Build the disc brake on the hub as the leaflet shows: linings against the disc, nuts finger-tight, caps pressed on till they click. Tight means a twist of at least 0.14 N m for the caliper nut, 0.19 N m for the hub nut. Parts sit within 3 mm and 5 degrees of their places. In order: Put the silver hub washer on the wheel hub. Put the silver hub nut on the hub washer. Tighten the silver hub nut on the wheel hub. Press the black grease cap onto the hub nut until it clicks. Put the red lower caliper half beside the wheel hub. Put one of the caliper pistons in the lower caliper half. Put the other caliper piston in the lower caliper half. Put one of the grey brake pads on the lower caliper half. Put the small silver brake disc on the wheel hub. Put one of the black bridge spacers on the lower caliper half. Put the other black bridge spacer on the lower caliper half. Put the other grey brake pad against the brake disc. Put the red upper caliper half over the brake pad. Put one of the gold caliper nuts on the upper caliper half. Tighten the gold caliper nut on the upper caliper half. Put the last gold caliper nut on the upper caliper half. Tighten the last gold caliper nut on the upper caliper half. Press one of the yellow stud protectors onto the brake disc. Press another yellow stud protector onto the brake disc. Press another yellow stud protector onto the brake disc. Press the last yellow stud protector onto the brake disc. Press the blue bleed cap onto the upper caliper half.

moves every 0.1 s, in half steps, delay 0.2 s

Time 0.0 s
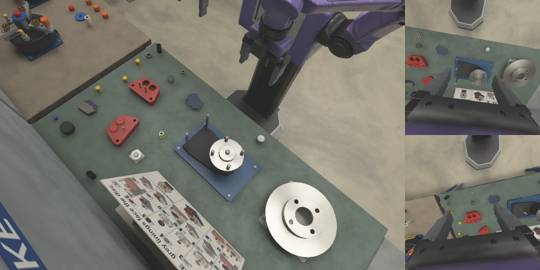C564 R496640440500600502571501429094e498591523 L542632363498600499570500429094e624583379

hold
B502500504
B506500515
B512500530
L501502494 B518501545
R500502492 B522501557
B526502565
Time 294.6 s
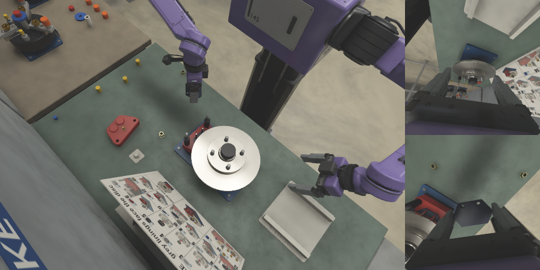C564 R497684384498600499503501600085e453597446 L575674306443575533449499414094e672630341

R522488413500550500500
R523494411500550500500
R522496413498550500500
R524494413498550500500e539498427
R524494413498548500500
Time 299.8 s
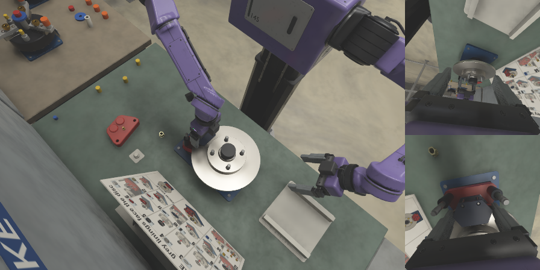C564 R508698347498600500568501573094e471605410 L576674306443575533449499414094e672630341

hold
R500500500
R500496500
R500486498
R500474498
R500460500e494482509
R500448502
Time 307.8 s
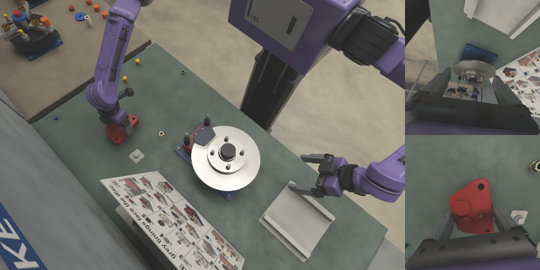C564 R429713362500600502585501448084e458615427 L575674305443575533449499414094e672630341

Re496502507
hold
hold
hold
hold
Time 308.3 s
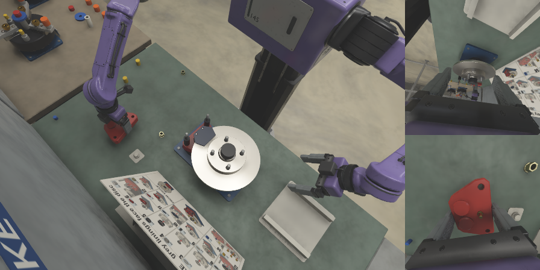C564 R429710363500600502585501448084e458614428 L575674305443575533449499414094e672630341

R502492500500496500500
R504488501500490500500
R510478502498480500500
R514470503498472500500
R519462504500464500500
R523458507500458500500
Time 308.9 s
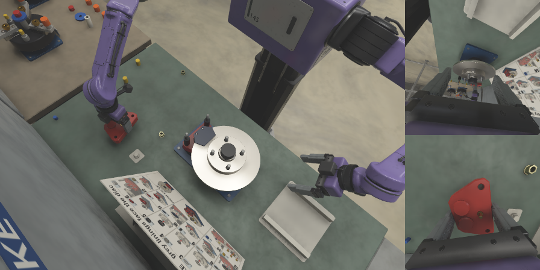C564 R430708363500600502589501454084e457612430 L575674305443575533449500414094e672630341

R525454508500452500500e488472526
R525454506500450500500e490476526
R525454506500452500500e490478524
R524456503500452500500e493480521
R524456503500452500500
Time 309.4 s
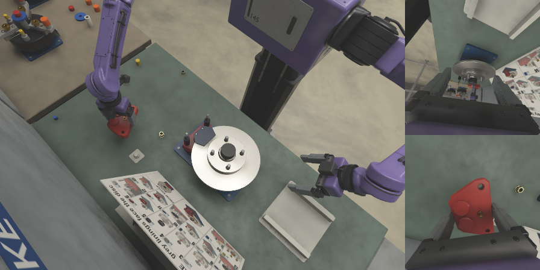C564 R434701364499600501599501485084e455607435 L575674305443575533449500414094e672630341

R526456502500452500500
R528458502500452500500
R534462502500452500500
R537466500500452500500
R541470499500452500500
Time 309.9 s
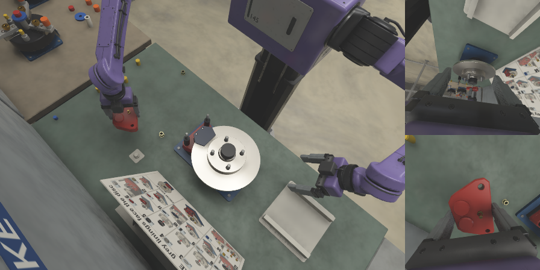C564 R439692364498600501598501520084e454603438 L575674305443575533449500414094e672631341

R545472500500452500500e495494511
R549474501500450500500
R547474501500450500500
R548474499500452500500
R548472499500452500500
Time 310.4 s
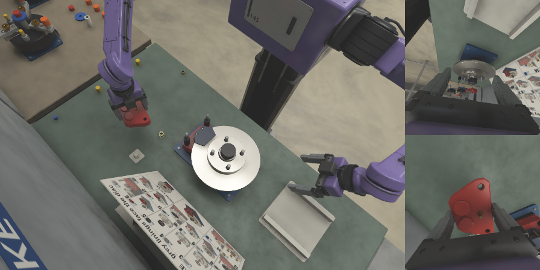C564 R447687364498600500585502553084e453601441 L575674305443575533449500414094e672630341

R550472497500452500500
R548472499500452500500
R548472499500452500500e500496502
R548474499500450500500
R549474499500450500500
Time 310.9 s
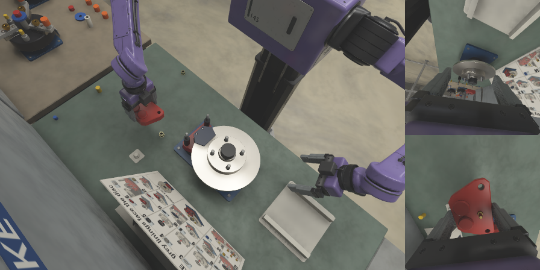C564 R456683363498600500561502579084e454598441 L575674305443575533449500414094e672630341

R549476499500452500500
R548474499500452500500
R548476497500452500500
R550478495500452500500
R554484490500452500500e504504484
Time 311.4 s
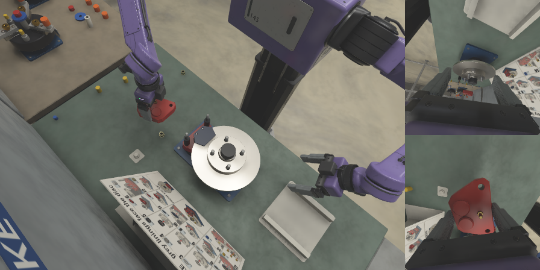C564 R466678363498600499529502596084e454597441 L575674305443575533449500414094e672630341

R558490487500450500500
R562494481500450500500
R565496478500452500500
R565496476500452500500
R565498476498452500500
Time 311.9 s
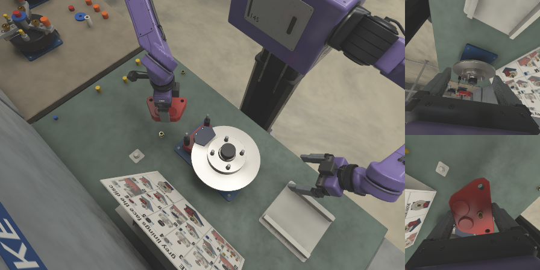C564 R477676359498600498493501600084e456598435 L575674305443575533449499414094e672630341

R565498476498452500500e515514460
R565498476498452500500
R565498474500452500500
R565498476500452500500
R565498476500454500500
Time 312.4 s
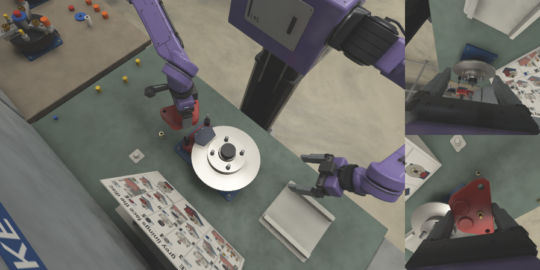C564 R491677353499600497459502591084e459601427 L575674305443575533449499414094e672630341

R561498475500456500500e524516460
R554502480500462500500
R543506483500470500500
R527510488498482500500
R516512491
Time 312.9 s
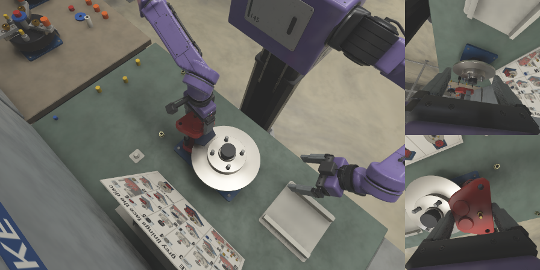C564 R504678348500600498433501574084e464604419 L575674305443575533449499414094e672630341

R509510496
R504506499
hold
hold
hold
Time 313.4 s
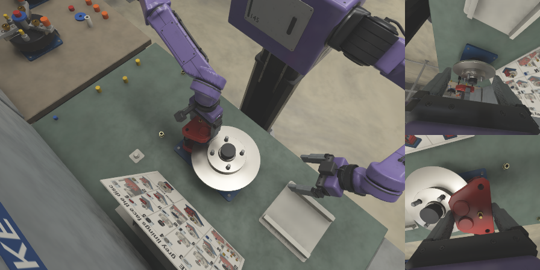C564 R507681346500600497429502570084e465605417 L575674305443575533449499414094e672630341

hold
R500496502500498500500
R500498502
hold
R500500502
R499502504
R499504504
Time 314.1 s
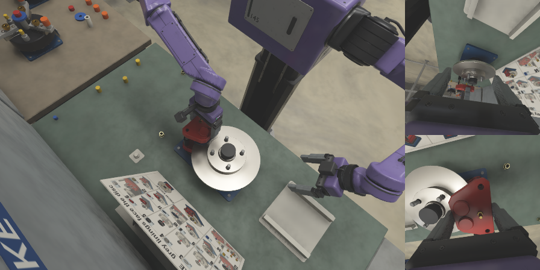C564 R507681346500600497428502569084e465606417 L575674305443575533449499414094e672630341

R500504502
R500504502
R500504502
R500504502
R500504500
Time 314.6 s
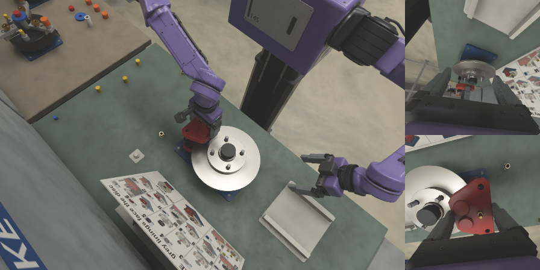C564 R506683346500600497428502570084e465607417 L575674305443575533449499414094e672630341

R500504500
R502502500
R502500500
hold
hold
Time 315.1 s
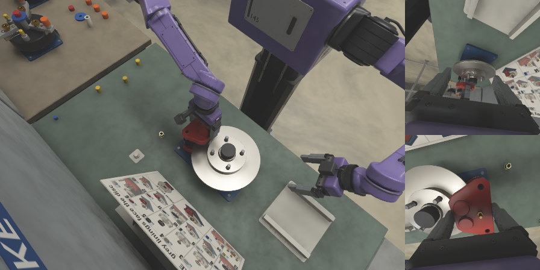C564 R506685346500600497428502569084e465607417 L575674305443575533449499414094e672630341

hold
R502498502
R502500502
R502504500500498500500
R500508500
R502512500
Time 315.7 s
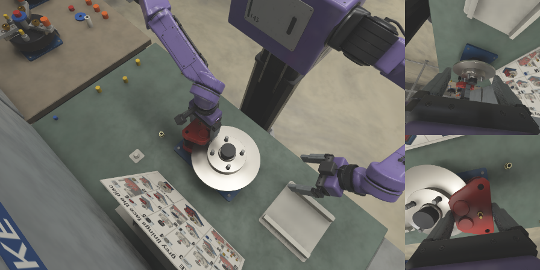C564 R506686346500600497428502569084e465608416 L575674305443575533449499414094e672630341

R502516500e500516498
R502516500
R502516500
R502512500
R502510500
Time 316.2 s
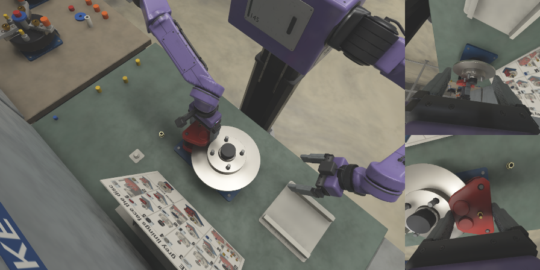C564 R506689346500600497428502569084e465611416 L575674305443575533449499414094e672630341

R502506500
R502504498
R502504498
hold
hold
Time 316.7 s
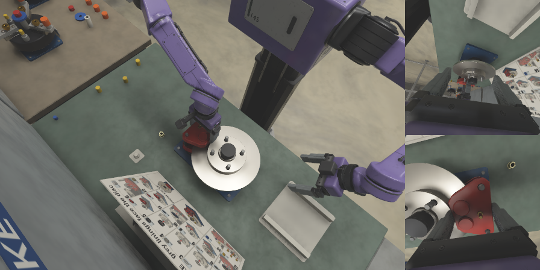C564 R506691346500600498428501569084e466611415 L575674306443575533449499414094e672630341

hold
R502508498498500500514
hold
R500502500
R498490502
R498476502
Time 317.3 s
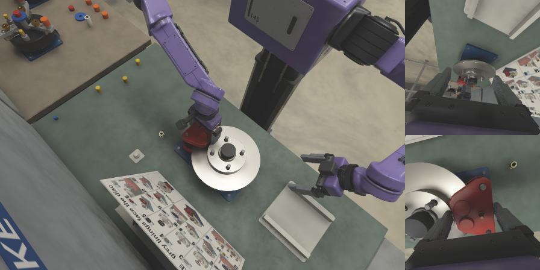C564 R507692346500600497428502569094e466612415 L576674305443575533449499414094e672630341

R500462502
R500448500e497474505
R500440500e497472505
R502442500
R500448502
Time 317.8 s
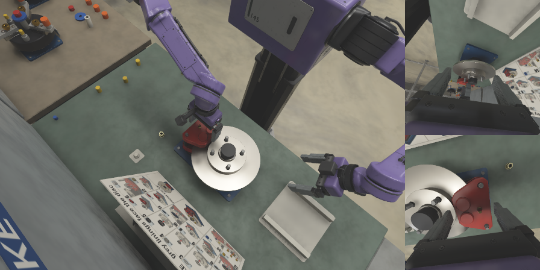C564 R507684346500600497428502569094e465607417 L576674305443575533449499414094e672630341

R500462502
R500474500
R500486500
hold
hold
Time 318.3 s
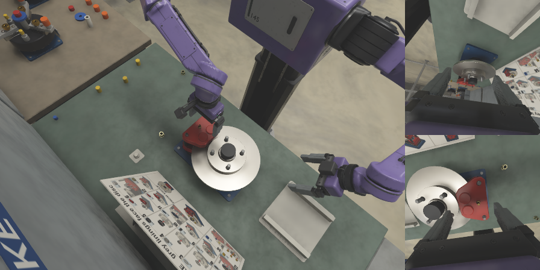C564 R507676346500600497428502569094e465603417 L576674305443575533449499414094e672630341

hold
R491500502500500500497
R480500506500498500488
R462500512
R445502518500496500487e473508535
R422504525502496500500e466512548
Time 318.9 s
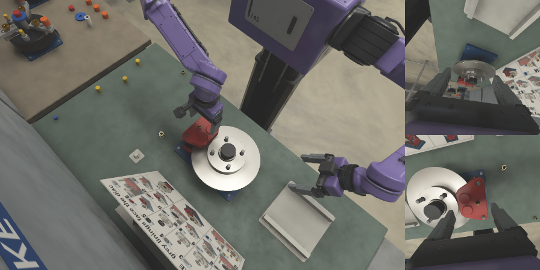C564 R505676347500600497428502569082e464603419 L576674305443575533449499414094e672630341

R407506528502494500487e465514555
R399508530502494500500e466514558
R397514530502492500489e468516558
R403526527500492500500e474522549
R413540521500492500492e480528541
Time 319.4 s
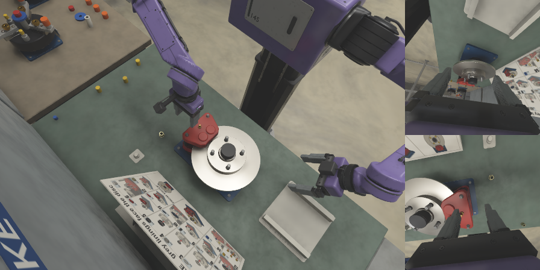C564 R488677352500600498425502566045e457605430 L575674305443575533449499414094e672630341

R427560516500492500500e485538527
R436574510500492500495e494544517
R449582509e498546508
R462582506500496502500e502544502
R475578502500496502500e505542497
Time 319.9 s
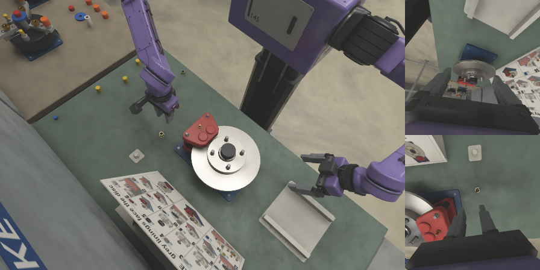C564 R471688356501600498421502562032e454613436 L575674305443575533449499414094e672630341

R485576501e506540493
R494572501e508538492
R498570502500500500503e508536492
R500562500e510532492
R502554500500500500495
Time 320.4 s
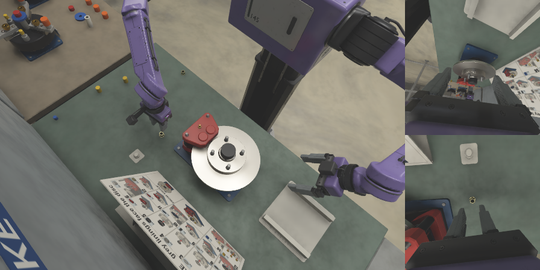C564 R467704356500600498420501560032e456621435 L576674305443575533449499414094e672630341

R502538498
R502526500
hold
hold
hold
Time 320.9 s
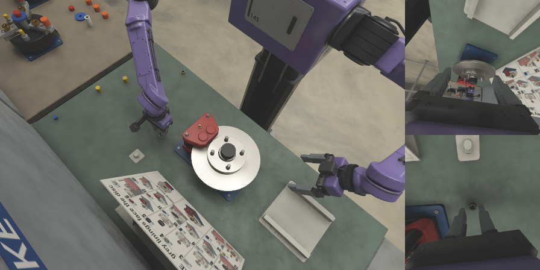C564 R467713356500600499420501560030e457625433 L575674305443575533449499414094e672630341

hold
hold
R500500500
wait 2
R500502500500504500500
R500506500500506500500
R498512500500510500500
R498516500500512500500
R498520500500512500500
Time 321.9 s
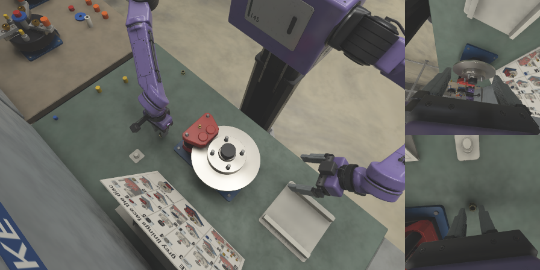C564 R467714356500600498421501562030e457626433 L575674305443575533449499414094e672630341

R498522500500512500500
R500522500
R500518500
R500514500
R502510500
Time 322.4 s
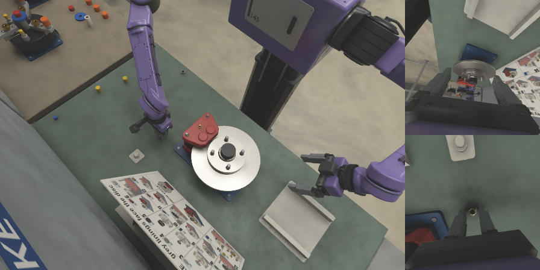C564 R467718356500600499426501567030e458628432 L575674305443575533449499414094e672630341

hold
hold
hold
R500500500498500500494
hold
